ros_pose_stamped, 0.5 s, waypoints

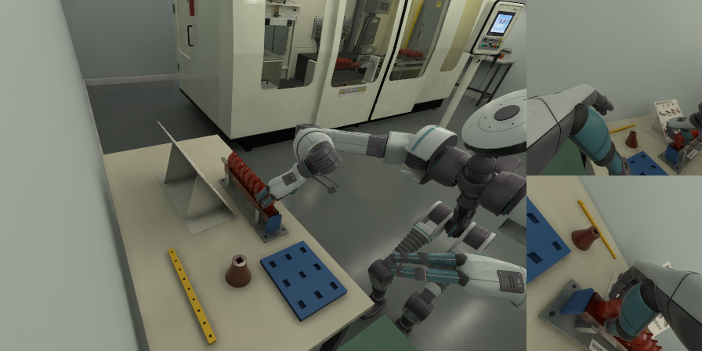R 721 -376 136, -3 -48 -87, 100 -7 0, 38, tips 21 28 153, 34 86 154, 9 87 154. L 710 103 322, 8 -76 -65, -89 24 -39, 119, tips 21 14 152, 30 -130 154, 6 -130 154. Base. Camera 1212 187 769, -50 -64 -58, -82 56 9
right_pose: {position: {x: 0.7215, y: -0.3755, z: 0.1363}, orientation: {x: 0.708, y: 0.661, z: -0.181, w: 0.172}}
right_gripper: {position: 0.0378}
right_thumb: {thumb_x: 0.0208, thumb_y: 0.0284, thumb_z: 0.1529}
right_index: {index_x: 0.0336, index_y: 0.0865, index_z: 0.1543}
right_middle: {middle_x: 0.0090, middle_y: 0.0867, middle_z: 0.1540}
left_pose: {position: {x: 0.7100, y: 0.1029, z: 0.3217}, orientation: {x: 0.488, y: -0.766, z: 0.374, w: 0.188}}
left_gripper: {position: 0.1190}
left_thumb: {thumb_x: 0.0214, thumb_y: 0.0135, thumb_z: 0.1519}
left_index: {index_x: 0.0299, index_y: -0.1296, index_z: 0.1536}
left_middle: {middle_x: 0.0058, middle_y: -0.1301, middle_z: 0.1545}
base: {forward: 0.0000, left: 0.0000, turn_left: 0.000}

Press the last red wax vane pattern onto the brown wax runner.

right_pose: {position: {x: 0.7215, y: -0.3759, z: 0.1210}, orientation: {x: 0.707, y: 0.661, z: -0.185, w: 0.170}}
right_gripper: {position: 0.0211}
right_thumb: {thumb_x: 0.0247, thumb_y: 0.0664, thumb_z: 0.1406}
right_index: {index_x: 0.0316, index_y: 0.0684, index_z: 0.1493}
right_middle: {middle_x: 0.0080, middle_y: 0.0697, middle_z: 0.1480}
left_pose: {position: {x: 0.7105, y: 0.1024, z: 0.3216}, orientation: {x: 0.488, y: -0.766, z: 0.374, w: 0.188}}
base: {forward: 0.0000, left: -0.0002, turn_left: 0.000}
